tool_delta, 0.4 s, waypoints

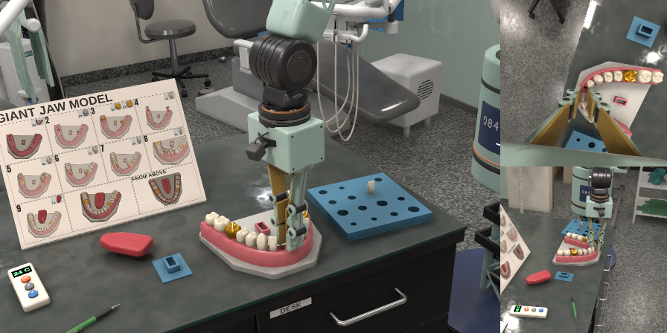R 35 617 937, 0 100 0, -58 0 82, 18. Base. Camera 689, -3 45 89, 100 6 0

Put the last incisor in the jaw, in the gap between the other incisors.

R500500496500500500511 B500500500
